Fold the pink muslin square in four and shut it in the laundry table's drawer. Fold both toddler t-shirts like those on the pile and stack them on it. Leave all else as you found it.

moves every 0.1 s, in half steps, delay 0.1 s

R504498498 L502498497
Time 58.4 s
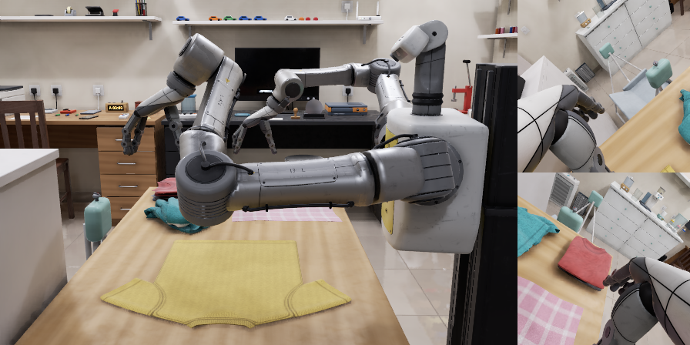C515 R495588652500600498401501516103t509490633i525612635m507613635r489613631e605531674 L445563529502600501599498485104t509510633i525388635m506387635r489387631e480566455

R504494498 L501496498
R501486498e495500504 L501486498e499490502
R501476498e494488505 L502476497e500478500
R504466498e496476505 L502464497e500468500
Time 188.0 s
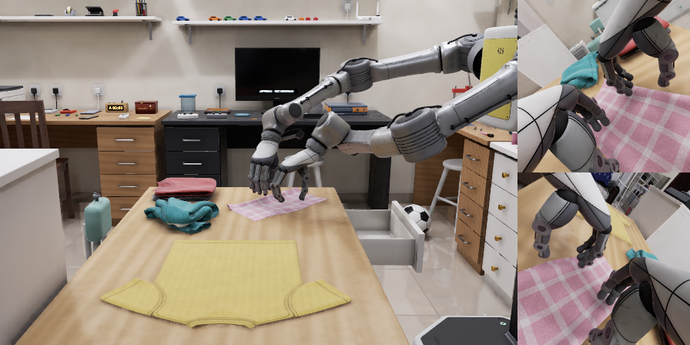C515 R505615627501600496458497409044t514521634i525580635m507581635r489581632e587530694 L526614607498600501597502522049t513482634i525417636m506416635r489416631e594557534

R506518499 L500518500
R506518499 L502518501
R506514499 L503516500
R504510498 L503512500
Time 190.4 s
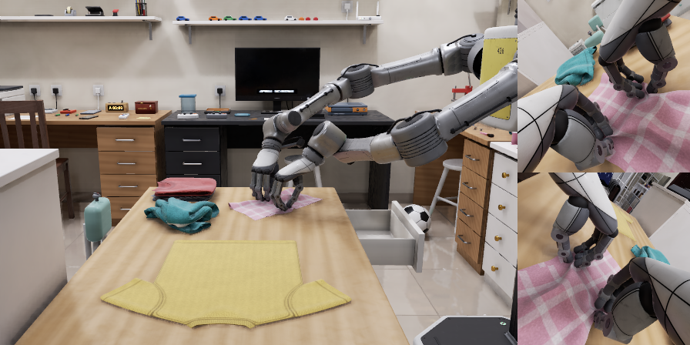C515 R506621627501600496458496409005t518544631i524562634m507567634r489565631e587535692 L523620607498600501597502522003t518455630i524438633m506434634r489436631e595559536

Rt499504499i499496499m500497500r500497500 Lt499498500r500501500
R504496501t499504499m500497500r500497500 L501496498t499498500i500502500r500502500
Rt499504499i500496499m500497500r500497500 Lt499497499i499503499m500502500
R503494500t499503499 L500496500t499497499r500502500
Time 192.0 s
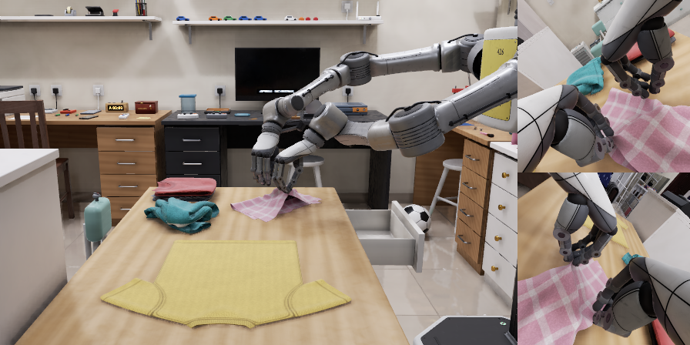C515 R506607627500600496458497409000t517543634i525558636m507558635r489555632e586524696 L524606606498600501597502522000t518454632i524439635m506440634r489442631e592553533

R503496500t501511496i499493497m500497499 Lt500493498r500501500
Rt501512496i499493497m500497499 Lt500492497m500502499r500501500
Rt501515495i498491497m499495498 L503498500t500492497i499508497r500501500
Rt501514495 Lt500492497
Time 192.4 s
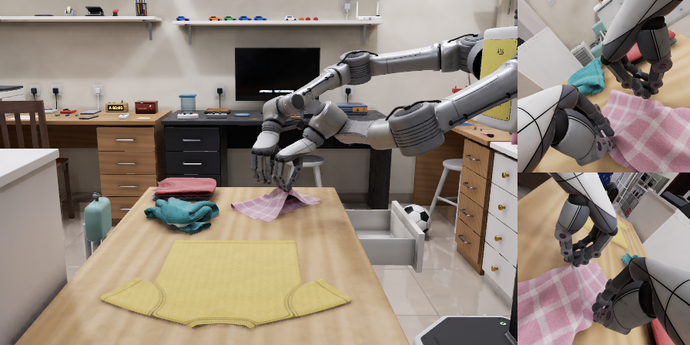C515 R506606627501600496458497409000t518546634i525556635m507555635r489555632e586524697 L523606606498600501597502522000t518454632i525439635m506440634r489443631e592553533

Rt501512496 Lt500492497
Rt501510496i498492497m500498499 Lt500492497
Rt501510496 Lt500492497
Rt501510496i499492497 Lt500492497
Rt501511496i499491497m500498499 Lt500492497
Rt501512496 Lt500492497
Rt501512496 Lt500492497
Rt501510496i497493497 Lt500492497
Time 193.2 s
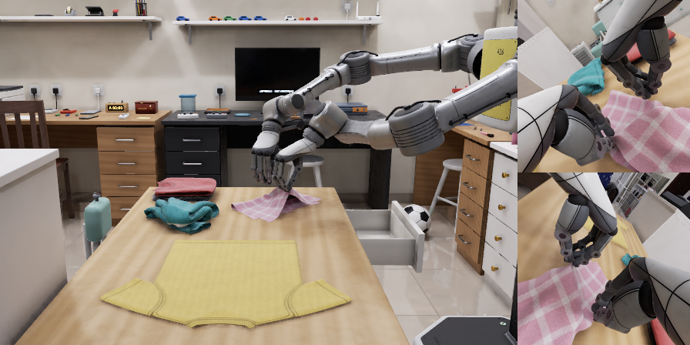C515 R506606627501600496458497409000t518547634i526556636m506554635r489555632e586524697 L523606606498600501597502522000t518454632i525440635m506441634r489444631e592553533

Rt501508497i498494497m500499499 Lt500492497
Rt501508497 Lt500492497
Rt501512496i498492497m500498499 Lt500492497
Rt501514495i497491497m500497499 Lt500492497
R503496500t501511496i498492497m500498499r500501500 L502504501t500492497
R502492501t500505498i499495498m500499500 L502514504t500492497e500502510
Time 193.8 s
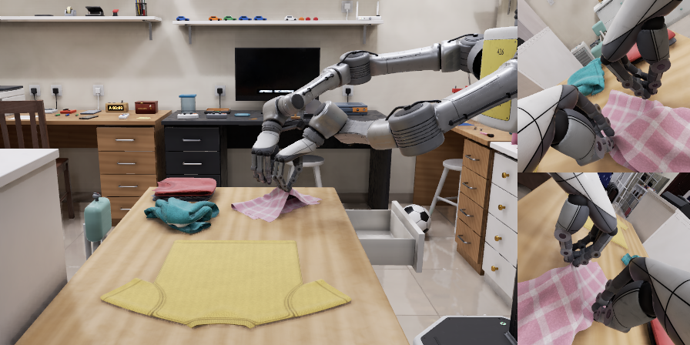C515 R506606627501600496458497409000t518548634i525557636m506555635r489555632e586524697 L523606606498600501597502522000t518454632i525440635m506441634r489444631e592553533

R502490501t499496500i500501499m500504500r500504500 L502526507t500492497e500506513
R503488500t499493501i500505500m500505501r500504500 L500530510t500492497
R506490499t499495501i499502500 L501534511t500492497
R504490501i500502500 L501532508t500492497
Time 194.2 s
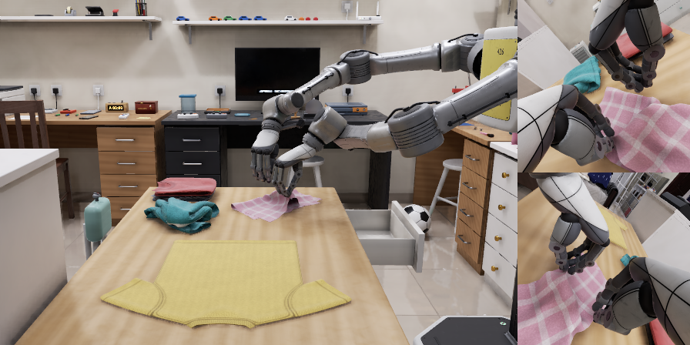C515 R506605627501600496458497409000t518544634i525558635m506557635r489559631e586523697 L523611608498600501597502522000t518454632i525440635m506441634r489444631e592554535

R506492499t500497500i500502500m500503500r500503500 L502526507t500492497
R507492498500498500500t500497500i500503500m500503500r500503500 L502516504t500492497
R508494499500496500500i500502500 L502508501t500494498i498506498m500501500r500499500
R512494501500494500500i500502500 L502502501t499499500i499503499m500500501r500497500
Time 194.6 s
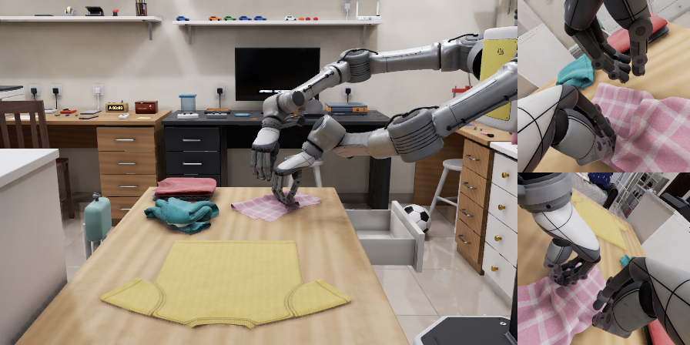C515 R506604627501600496459497409005t517540635i525561636m506561635r489562631e586522698 L523617609498600501597502522000t518454632i525440635m506441634r489444631e593557538

R515494504500494500500t500498500i500502500m500502500r500502500 Lt498508501i500497500m500495501r500492500
R518494506500492500500t500498500i500503500m500502500r500502500 Lt498511502i500494501m500494501r500491500
R519494508500490500500m500502500r500502500 L503498500i500495501r500494500
R522496507500488500500t500498500i500502500m500502500r500502500 Lt499505501
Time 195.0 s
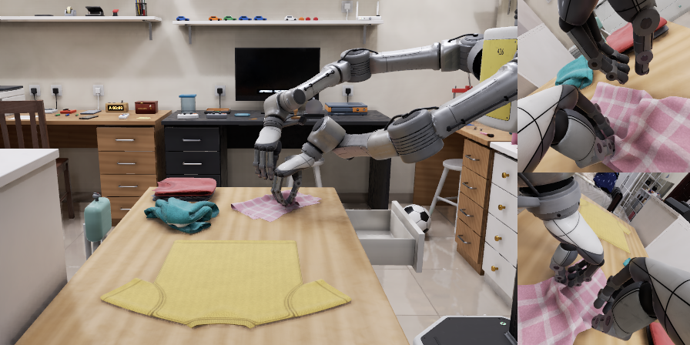C515 R508603628501600496463497407010t516538635i525564636m506563635r489564632e587522700 L523617609498600501597502522007t517460634i525437635m506437635r489437631e593558538

R525496507502486501500t500498500m500502500r500502500 L503490500t500503500i500498500m500497500r500497500
R527496508500484500500t500498500i500502500m500502500r500502500e504506508 L503478500i500497500
R528496509500484500500t500498500m500502500r500502500e502504507 L501464498t500502500r500497500
R531496509500482500500i500502500 L501452498i500498500m500499500
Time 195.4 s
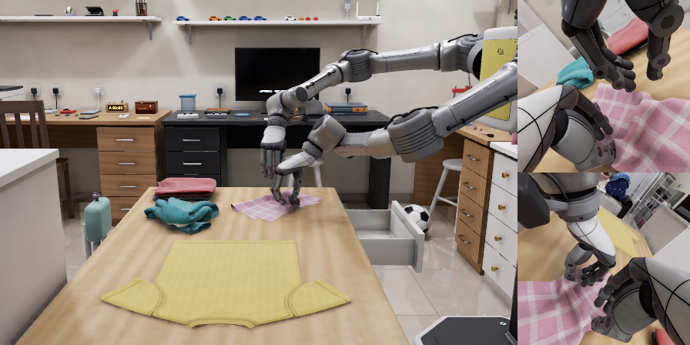C515 R513603630501600497473497404014t516535635i525566636m506566636r489566632e588522704 L523615610498600501597502522016t516466634i525433636m506433635r489432631e593557538

R533494510501482498500t500498500m500502500r500502500 L503448500t500503500i500497500m500497500r500497500
R534496511501482498500i500502500 L503456500
R537496511500480500500t500498500m500502500r500502500 L501468498500502500500t500503500m500497500r500498500e491480498
R537496511500480500500i500502500 L500482497500506500500i500499500r500499500
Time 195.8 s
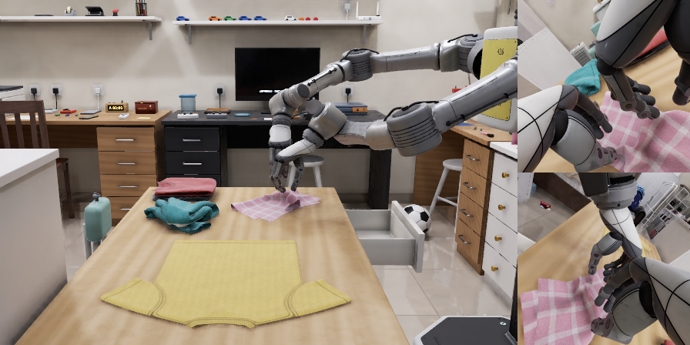C515 R520602632501600497485497401018t516533635i525568636m506568635r489569632e590522708 L523606609498600501597502522022t515468634i525430636m506430635r489429631e591553536

R537496511501480498500t500498500m500502500r500502500 L498488499500510500500t500503500i500497500m500497500r500497500
R535496510500478497500i500502500 L494490501500514500500t499506500i500494500m500494500r500494500
R534496511498478499500t500498500m500502500r500502500 L492490501500520500500t499509500i500491500m500491500r500491500
R536496513500478500500 L490492500500526500500t499505500i500495500m500495500r500495500
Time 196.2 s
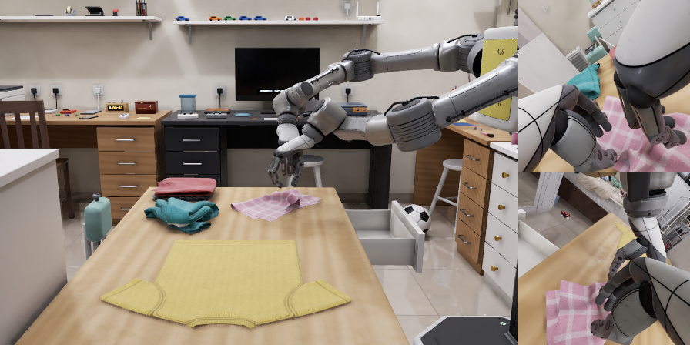C515 R528602634502600497501497400022t515531635i525570636m506570636r489571632e592523712 L522603609498600501599502516029t515472634i525427636m507426635r489426631e590550534

R537496511500480500500t500498500i500502500m500502500r500502500e504498508 L490492497500530500500t500501500i500500499m500501500r500500499
R537496511501480498500 L487492497502532501500t500499500i500501500m500501500r500501500
R534496511501480498500t500498500i500502500m500502500r500502500 L486492499502534501500t500503500i500497500m500497500r500497500
R534498511501480498500 L484494498501536498500t499505500i500495500m500494500r500495500
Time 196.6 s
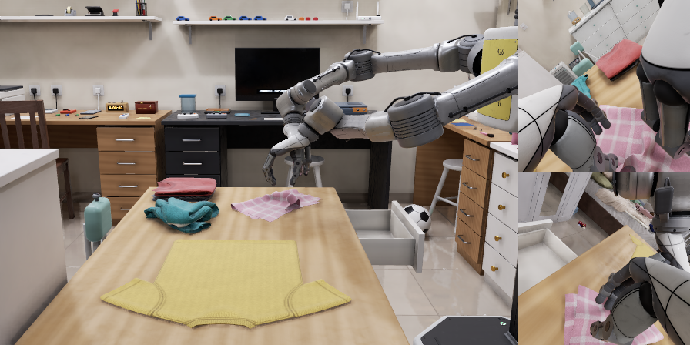C515 R535601637502600497516497401026t515529635i525572636m506572636r489573632e593522716 L520602609498600501600502494037t514476634i525423635m507423635r489422631e590547530

R534498511501480498500t500498500i500502500m500502500r500502500 L484494498501538498500r500496500e496472482
R531498512500482500500 L484492498502540501500t500500499i500501500m500501500r500501500
R529496508500484500500t500498500i500502500m500502500r500502500 L484494498502540501500t500501500i500499500m500499500r500499500
R528496507501484498500r500501500 L487494497502538501500t500499500i500499500m500501500r500499500
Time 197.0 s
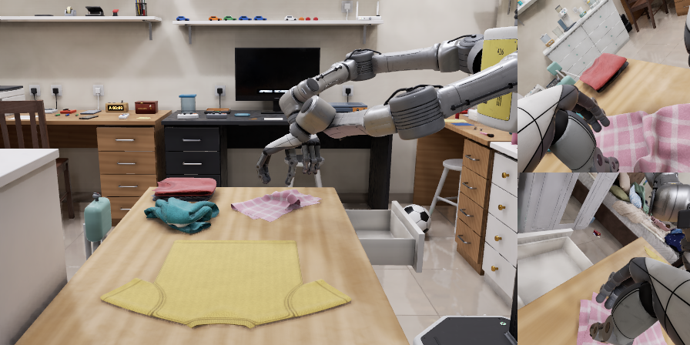C515 R542601640502600498530497405030t515528635i525574636m506574636r489575632e595523718 L516601609499600501594502467046t513481634i525418635m507418635r489418631e590542526

R527496508501484498500t500498500i500502500m500502500r500502500 L487494497500536500500t500502500i500498500m500498500r500498500
R524498508498486499500i500501500r500501500 L487496497500534500500r500499500
R521498509498488499500t500498500i500502500m500502500r500502500 L486494499503530500500
R519498508500488500500i500501500m500501500r500501500 L490496497503526500500
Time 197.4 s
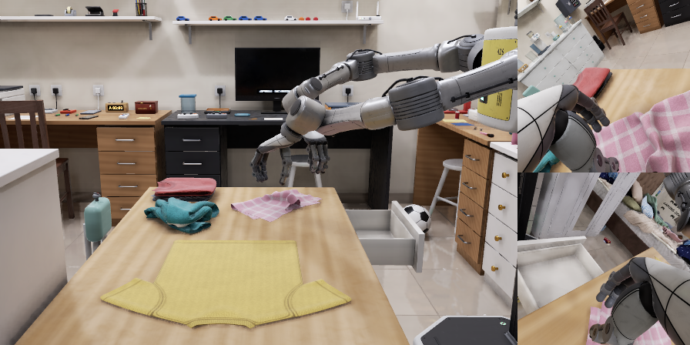C515 R548601641503600498541497409034t514526635i525576636m506576636r489577632e596523720 L512601608499600501582502443048t513481634i525417635m507417635r489417631e588537525

R518498504502490501500t500498500i500502500m500502500r500502500 L492494497502522501500i500499500m500499500r500499500
R516498502501492498500t499495500i500505500m500505500r500505500 L496496499500516500500
R510498503t499493500i500506500m500506500r500506500 L498496499500510500500
R506498502500498500500
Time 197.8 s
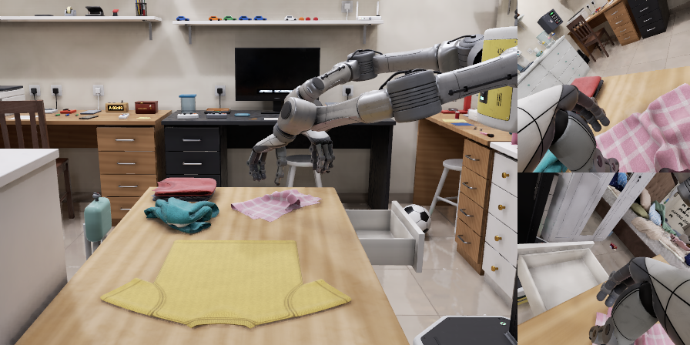C515 R552601643503600498548497412039t514523635i525579636m507579636r489579632e597523721 L509600608499600502571502430049t513482634i525417635m507416635r489416631e587533526

R503498500
L503498500500500500500
hold
hold
B504500500
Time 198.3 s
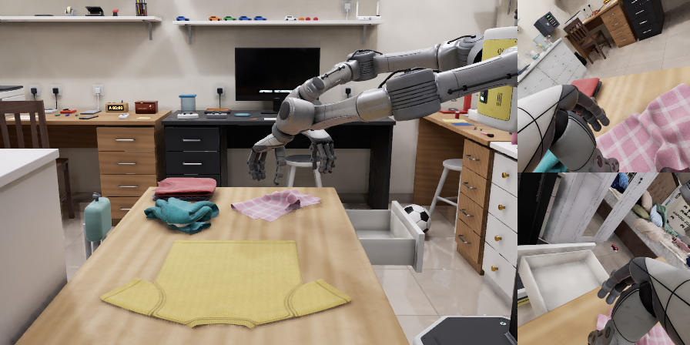C515 R552601643503600498548497412049t513518635i525583636m507583636r488584632e597523722 L509600608500600502570502428049t513482634i525417635m507416635r489416631e587533527

B513500500
B524500499
B533500499
B537500499
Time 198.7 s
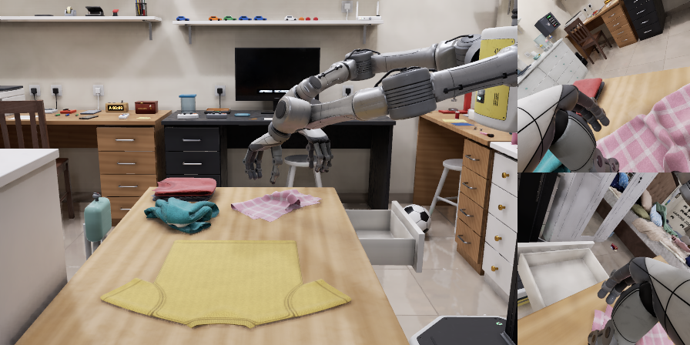C515 R548600643503600498548497412049t513518635i525583636m507583636r488584632e592523721 L505599608499600502570502428049t513482634i525417635m507416635r489416631e582533527

B535500499
B529500498
B518500499
hold
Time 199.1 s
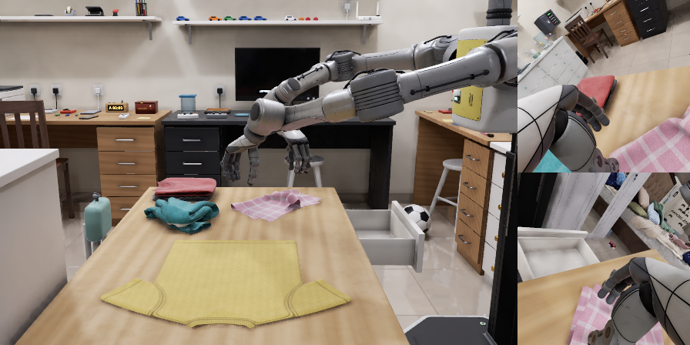C515 R532601644503600498548497412049t513518635i525583636m507583636r488584632e578523722 L489601609500600502570502428049t513482634i525417635m507416635r489416631e567533527

L507494498
hold
hold
hold
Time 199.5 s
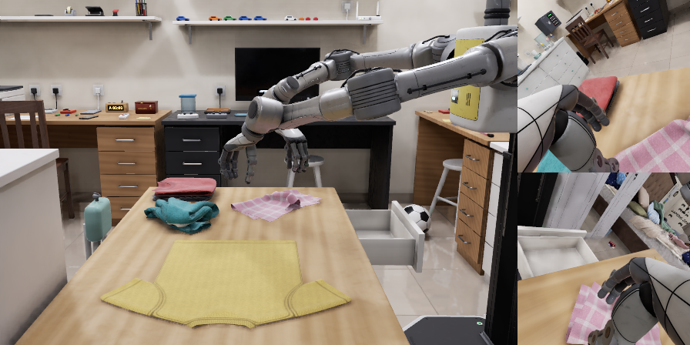C515 R532600644503600498548497412049t513518635i525583636m507583636r488584632e576523723 L488599609499600502569502428049t513482634i525417635m507416635r489416631e565533527

hold
hold
hold
R501508498500498500500t500501500i500499500m500499500r500499500 L505508496i500501500m500501500r500501500
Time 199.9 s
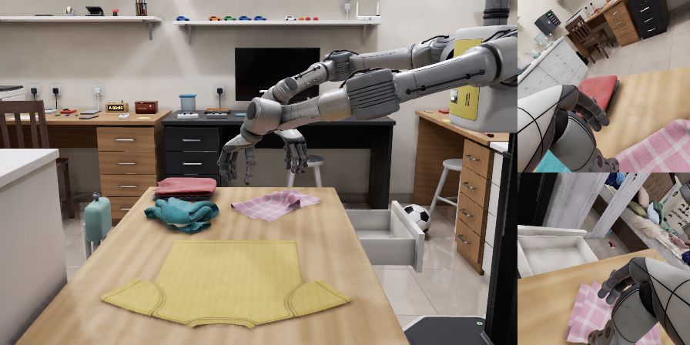C515 R531601644503600498548497412049t513518635i525583636m507583636r488584632e576523722 L488600609500600502570502428049t513482634i525417635m507416635r489416631e565533527

R497520498500494500500t500503500i500498500m500498500r500498500 L504520495500502500500t500499500m500502500
R492530497500492500500 L504530495500504500500t500496500i500502500m500501500r500502500
R491532498500492500500t501503500i500498500m500498500r500498500 L505534496500504500500t500499500i500501500m500501500r500501500
R494534498502492501500i500498500m500498500 L508536496500504500500t500498500i500501500m500501500r500502500
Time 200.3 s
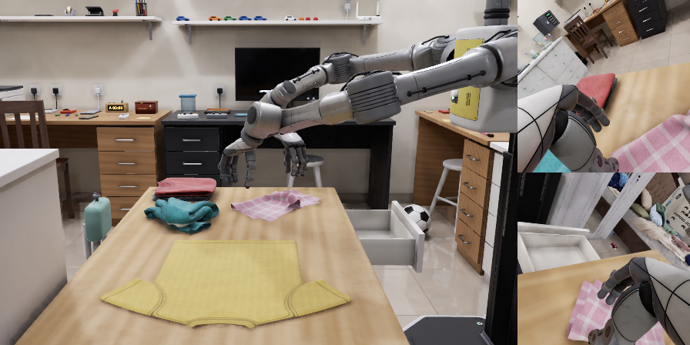C515 R530605644503600498551497414045t513520635i525582636m507582636r489582632e575526720 L488604609500600502568502427047t513481634i525418635m507417635r489417631e566535528

R495534496502492501500t500502500i500498500m500498500r500498500 L509536495500504500500t500494500i500504500m500503500r500502500
R498532496502492501500t500505499i500497500r500498500 L508532496t500501500i500501500m500501500
R497528498t500501500i500499500m500499500 L505530496500502500500t500495500i500503500m500502500
R500524497500498500500e495514481 L505528496t500502500i500499500m500501500
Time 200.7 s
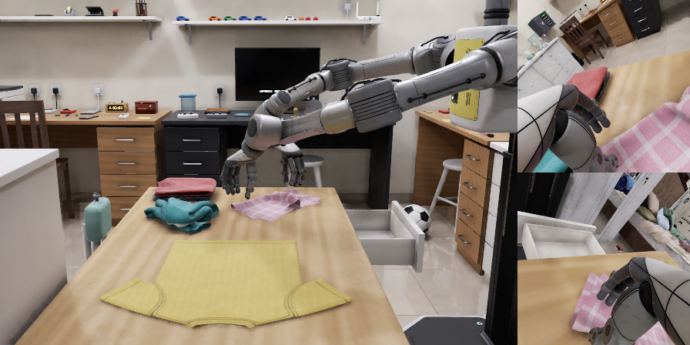C515 R529612644503600499556497417040t514523635i525579636m506580636r489580632e574532715 L489612608500600502567502425040t514477634i525421635m506420635r489419631e567539529

R503524500t500499500 L504524498m500501500
R503522500 L503520500m500499500
R503518500 L504518501m500499500
R503512500 L506516499
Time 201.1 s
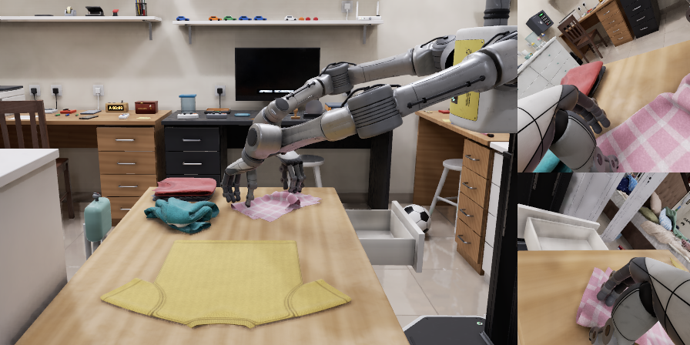C515 R528618643504600499557497418040t514523634i525579636m506579636r489580632e573535713 L489617607500600502566502425042t514478634i525420635m506420635r489419631e567542530

R503508500 L504510498
L501504498
Rt500502500i500497500m500498500r500497500 Lt500499500i500502500m500502500r500502500
R502502501t500503500i500498500m500499500r500495500 L500502500i500501500m500501500r500505500
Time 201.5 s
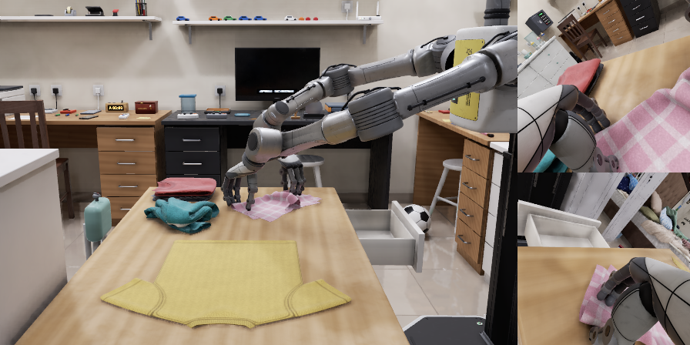C515 R528620643503600499557497418040t514523634i525579636m506579636r489580632e573536712 L489620608500600502566502425043t514478634i525420635m506419635r489419631e568544531

R500502503t501508499i499496499m500498499r500494500 L498502503t500493499i500504499m500502499r500505500
R499502504t501513498i499494499m500496499r500495500 L496502505t501487498i500506499m500503499r500504500
R499502504t501511498 L499502504t501486498i499507499m500503499
R499500504t501511497i500494499m500496499r500498500 L499502504t500489498i499506499m500504500r500502500
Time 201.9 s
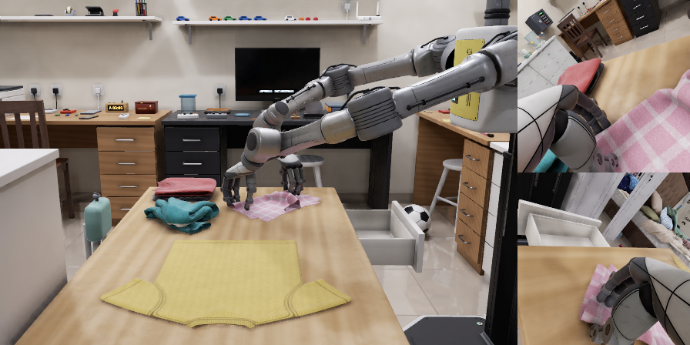C515 R528620644503600499557498418031t515528634i524574635m506576635r489573632e573536712 L489620608500600502566501425034t515473633i525424635m506422634r489424631e567544532

R499500504t500509498i500494499m500496500r500497500 L499500504t500493499i500505500m500504500r500503500
R499498504t500507499 L499498504t499494499i500504500m500504500r500504500
R499498504t499505499i500496499m500497500r500497500 L499498504t499495500i500504500m500504500r500504500
R499498504t499504499i500496499m500496499r500497500 L499498504t499495499i500504499m500504499r500504500
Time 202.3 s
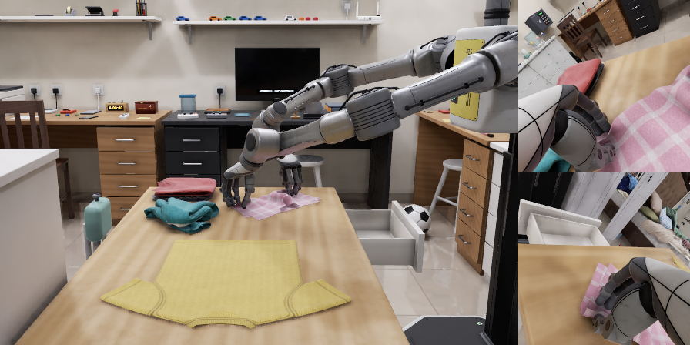C515 R527620645504600499557497418013t517540631i524567634m506571635r489570632e573536712 L488620609500600502566501425018t517463632i524430634m506427634r489428631e567544533

R499498504t499503499r500497500 L499498504t499496499i500504499m500504499r500504500
R499498504t499503500m500497500r500497500 L499500504t499496499m500504500r500504500
R499498504t499502500i500498500m500498500 L499498504t499497499i500502500
R499498504t499502500r500498500 L499498504t499497499i500502500m500502500r500502500
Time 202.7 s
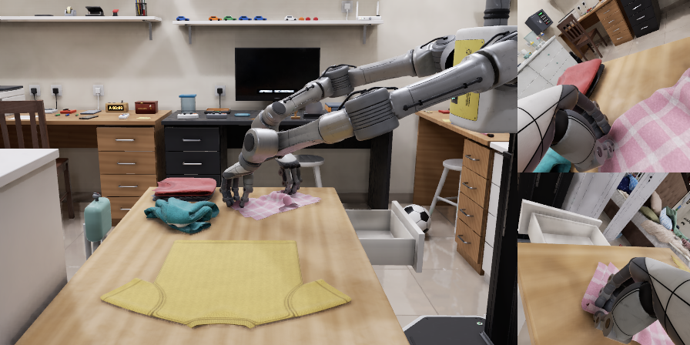C515 R527620646504600499557497418005t518544631i524564633m506568634r489566632e574536712 L487620610500600502566502425009t517458631i524435633m506431634r489433631e567544535

Rt499502499i500498500m500498500r500498500 L499498504t499497500i500503500m500502500r500502500
R502498501t499503499i500498500m500498500r500497500 Lt499497500
Rt499502499m500498500 Lt499497500i500502500m500502500r500502500
Rt499502500i499498500m500498500 L503496500t499497499i500503499m500502499r500502500
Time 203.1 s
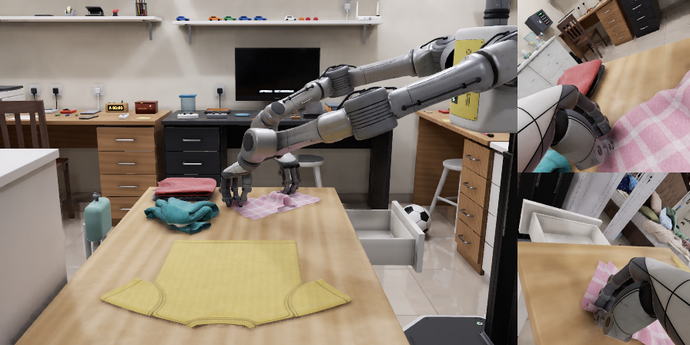C515 R526620647504600499557497418001t518546630i524562633m506565634r489564632e574536712 L486620611500600502566502425004t518456631i524437634m506434634r489435631e566544536

Rt499502500 Lt499497499m500503499r500502500
R503496500t499503500i500497500r500499500 L503496500t499497499i500503499m500502500r500502500
R503494500t499503499m500498499r500498500 L503494500t499497500
R501490498t499504499i500496499m500498500 L503490500t499497499
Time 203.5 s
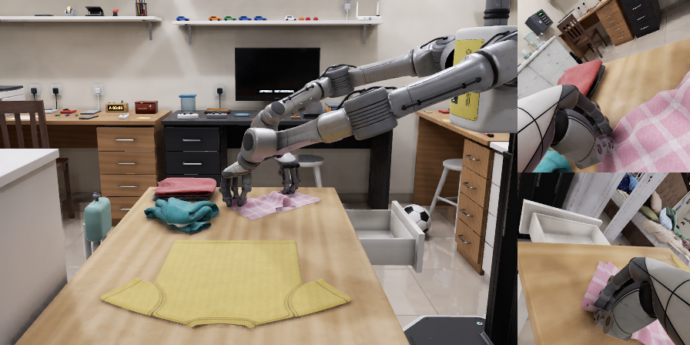C515 R526620647504600499557497418000t518546631i524561634m506564634r489562632e574536713 L486620611500600502566502425000t518454631i524439633m506437633r489438631e566544536

R501486498t499504499m500497500r500498500 L504486498t499497499i499503500m500501500r500501500
R503480500t499504499i499496499 L506480499t499497499i499504500m500502500r500502500e496488502
R503474500t500505499i499495499 L504474501t499497499e493480502
R503470500t500505498m500498499r500499500 L503468500t499496499m500502500
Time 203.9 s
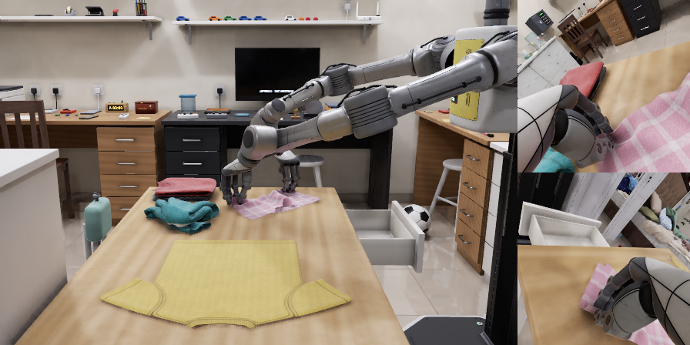C515 R526618647504600499557497418000t518546632i524561634m506562634r489560632e574535713 L486618611500600502566502425000t518454631i524439634m506437634r489439631e566543535

R503468500t500506498i499494498m500498499r500498500 L503468500t500494499i500504499r500501500
R504466495t500506498m500497499e496480499 L504464495t500494498r500501500
R509462492t500506498 L507462491t500494498i499505498m500502499r500502500
R517458485t500506498 L514458485t500494498i499506498
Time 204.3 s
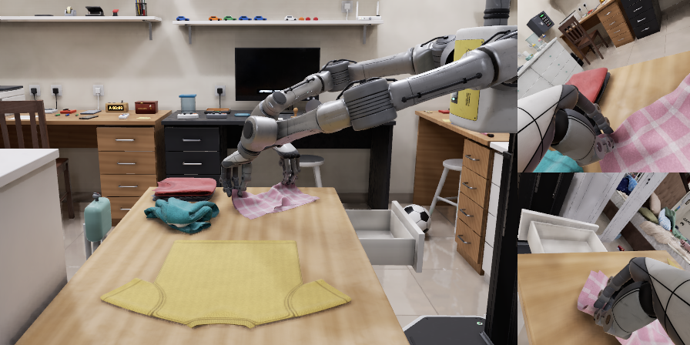C515 R526612647503600499557497418000t518546632i524561635m506561634r489558632e574531715 L486611611500600502566502425000t518453632i525439635m506439634r489441631e565538533

R523454480t500507498 L518454476t500494498m500502500
R530450475t500507498 L524450473t500494498
R533450470t500507498 L527448468t500494498
R537450468t500507498i500493498r500499500e498468503 L529448467t500493498r500501500
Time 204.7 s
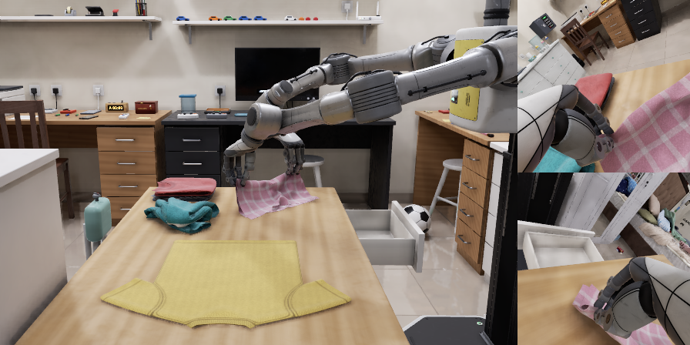C515 R530602643503600499557497418000t518547632i524561635m506560634r489558632e574525718 L489602607500600502566502425000t518454632i525439635m506440634r489442631e566533525

R537448468t500507498 L528448464t500493497i499506498m500502499
R536450470t500507498m500498500 L527450462t500493497i499507498
R535454471t500507497i498492498r500499500 L525452464t500493498
R532458472t500508497 L525456468t500493498
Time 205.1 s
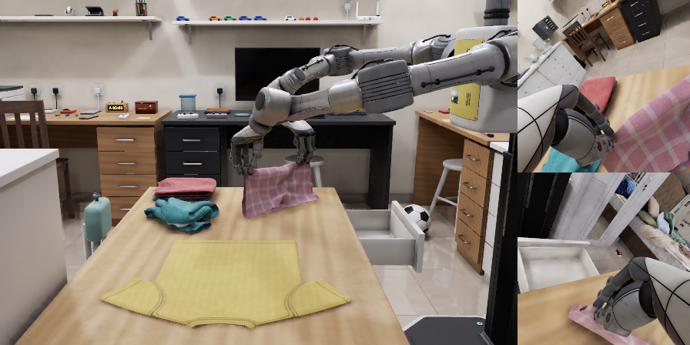C515 R538592636503600499557498418000t518547633i525561635m506560634r489557632e575518720 L495592599499600502566502425000t518454632i525439635m507441634r489443631e569527514

R528460474t500508497i498492497m500497499r500498500 L522460472t500492498
R523466477t500509497i499492497 L518470476t500492497r500501500e508474481
R518474481t500509496 L514478483t500492497m500502500
R510486490t500509496 L509486492500500500500t500492497i499508498
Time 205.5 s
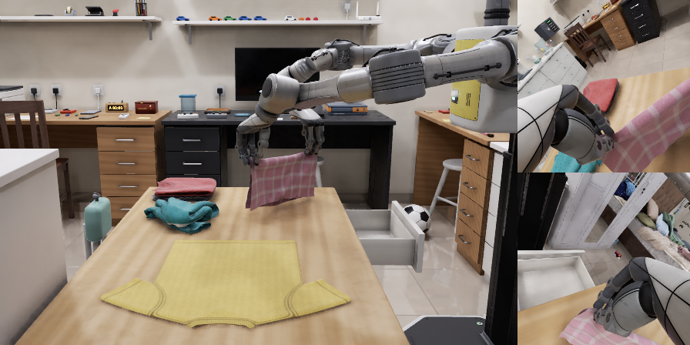C515 R544584631503600499557498418000t518547633i524560635m507559634r489555632e575514721 L499584593500600502566502425000t518453633i525439635m507441634r489443631e573521507

Rt500509497 Lt500492497i499508497m500503499
Rt500509497 Lt500492497r500501500
Rt500509497 Lt500491497i498508497
Rt500509496 Lt500491497
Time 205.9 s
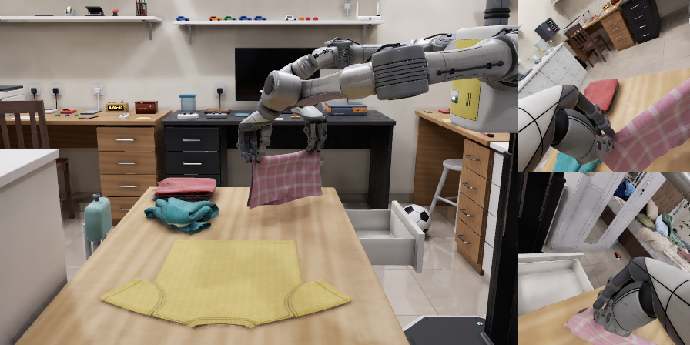C515 R545582629503600499557497418000t518547633i525560635m507559634r489555632e574513721 L500582592500600503566502425000t518454633i525440635m507441634r489444631e573520505

Rt500509496 Lt500491497
Rt500509497 Lt500491497
Rt500509497 Lt500491497m500503499
Rt500509497 Lt500491496
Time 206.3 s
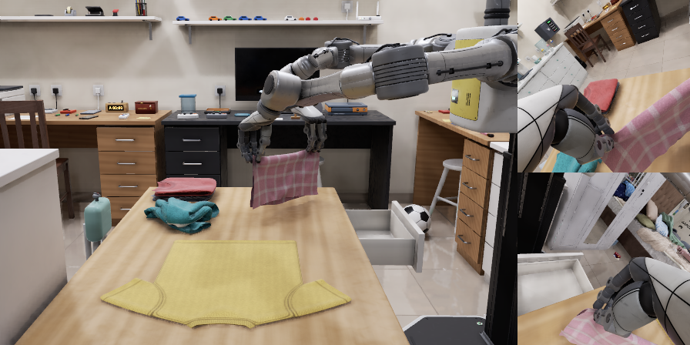C515 R545582629503600499557497418000t518546633i525560635m507559634r489555632e574513721 L500582592500600502566502425000t518453633i525440635m507441634r489445631e573520505

Rt500509496 Lt500491496r500501500
Rt500509496 Lt500491497i499509497
Rt500509496 Lt500491497
Rt500509497 Lt500490497
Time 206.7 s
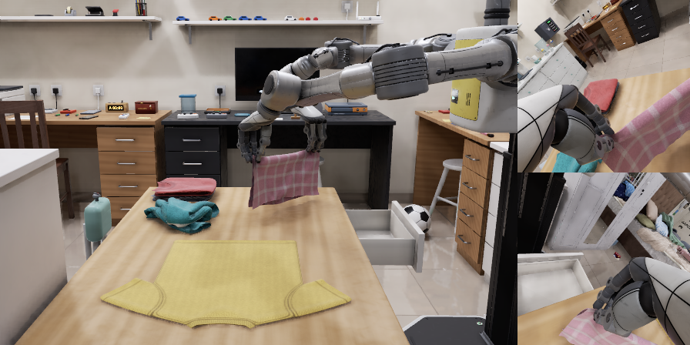C515 R545582629504600499557497418000t518547633i525560635m507559634r489555632e574513721 L500582592500600502566502425000t518454633i525440635m507441635r489446631e573520505

Rt500509497 Lt501490496m499504499
Rt500509497 Lt501490496
Rt500509496 Lt501490496
R507498491500504500500t500509496 L504498501500504500500t501490496
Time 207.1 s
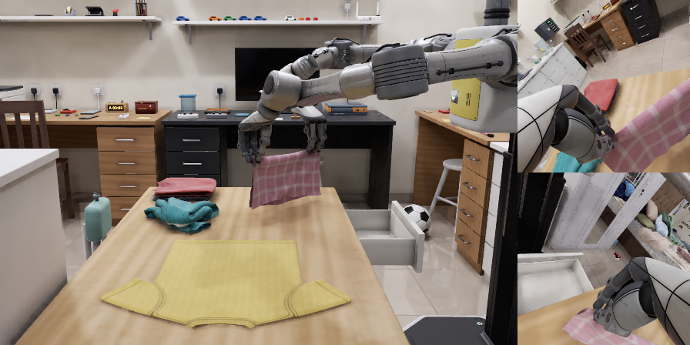C515 R545582629504600499557497418000t518547633i525560635m507559634r489555632e574513721 L500582592500600502566502425000t518454633i525440636m506442635r489446631e573520505

R514498478502510501500t500509497 L506498502500512500500t501490496
R521498466502518501500t500509497e495490494 L509498502500518500500t501490496
R526498457502522501500t500509497 L510498500500522500500t501490496
R529498449499526502500t500509496 L511498499497526500500t501490496
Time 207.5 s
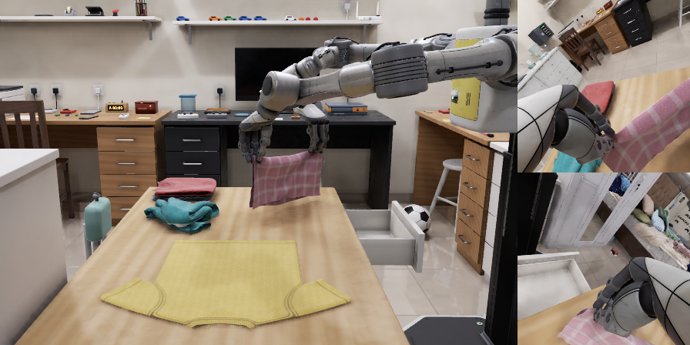C515 R547582625503600500551498414000t518547633i525560635m507559634r489555632e574512720 L500582592500600502560502420000t518454633i525440635m506442635r489446631e573519506

R531498443499528502500t500509496e491482483 L514498498497528500500t501490496
R534498440502530501500t500509497 L513496500498530499500t501490496
R536500437502532501500t500509497 L513496500498532499500t501490496
R538498435499532502500t500509497 L514496501498534499500t501490496
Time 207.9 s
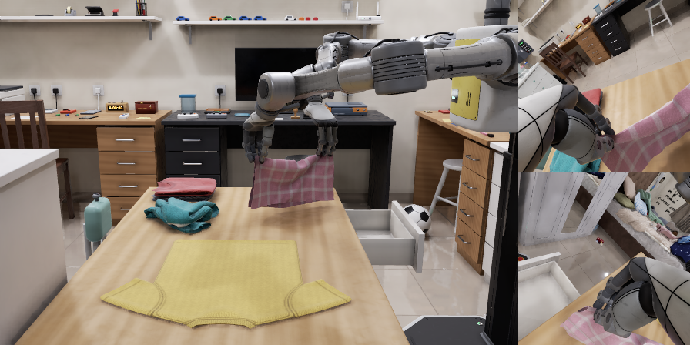C515 R552583614503600500532500405000t518546633i525560635m507558634r489555632e572507716 L502582592500600501543501410000t518454633i525440635m506442635r489446631e573518506

R539498437499530502500t500509496 L514498501498532499500t501490496
R538498441499528502500t500509496 L513496503498530499500t501490496
R535498446500528503500t500509496 L512498501498528499500t501490496
R530498452499524502500t500509497 L512500501498524499500t501490496
